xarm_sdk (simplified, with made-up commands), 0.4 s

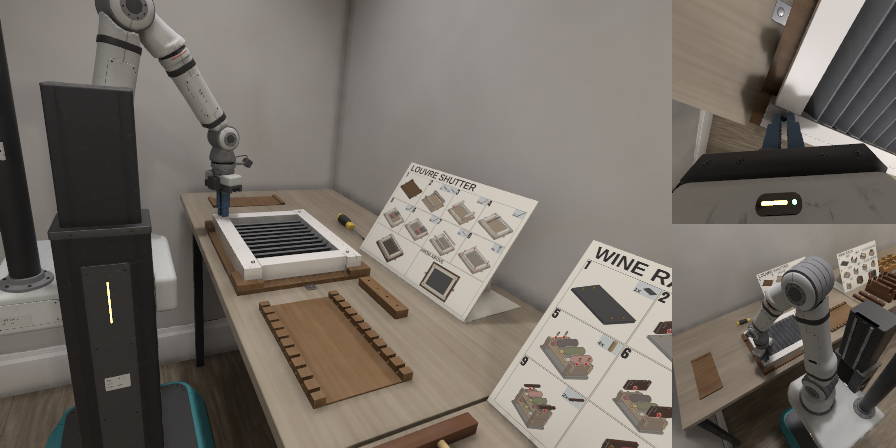R 167 -291 68, 1 0 -100, -88 -48 -1, 8. Base. Camera -984 -59 445, 83 -45 -32, -45 -89 9
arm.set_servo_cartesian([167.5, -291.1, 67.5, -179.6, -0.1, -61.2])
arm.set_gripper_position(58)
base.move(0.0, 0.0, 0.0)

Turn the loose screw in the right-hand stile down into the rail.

arm.set_gripper_position(174)
base.move(0.1, 0.0, 0.0)
